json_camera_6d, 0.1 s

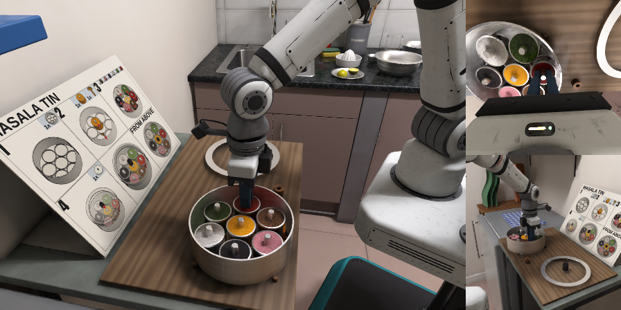R 27 87 619, 3 83 56, 21 -55 81, 12. Camera 490, -3 -83 -56
{"arm": {"position": [0.027, 0.087, 0.619], "rotation": [-0.977, -0.096, 0.191, 0.212, -0.552, 0.806], "gripper": 0.012}}

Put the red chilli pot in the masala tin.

{"arm": {"position": [0.028, 0.087, 0.620], "rotation": [-0.977, -0.098, 0.190, 0.212, -0.551, 0.807], "gripper": 0.028}}
